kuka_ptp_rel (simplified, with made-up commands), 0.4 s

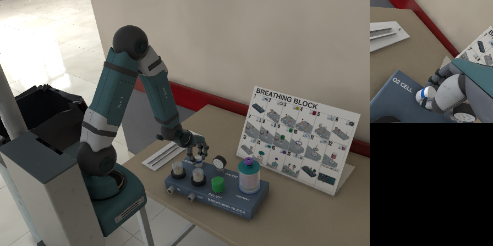R joints 3 29 142 -29 -5, 463 -12 85, 1 -5 -100, 100 1 1, 21, tips 15 28 124, 22 64 125, 4 64 125. Torso joints 693. Base. Camera -354 -816 996, 58 61 -54, 66 -74 -12

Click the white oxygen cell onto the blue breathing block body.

PTP_REL {A1 0.10, A2 -0.17, A3 0.16, A4 -0.14, A5 0.25}
GRIP(28.2)
SET_thumb({thumb_x -1.7, thumb_y -20.4, thumb_z 5.1})
SET_index({index_x 1.0, index_y 14.8, index_z 3.3})
SET_middle({middle_x -0.6, middle_y 9.2, middle_z 2.3})
